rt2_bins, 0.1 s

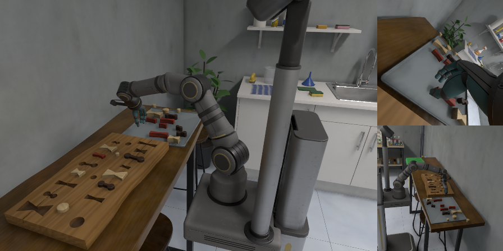R 509 -218 81, 0 0 -100, -7 -100 0, 26, tips 12 20 105, 20 58 105, 6 59 105. Base. Camera 1 746 580, 24 -87 -43, -96 -27 1

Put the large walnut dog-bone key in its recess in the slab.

0 123 109 128 128 128 128 173 128 128 128 128 128 128 128 128 128 128 128 128
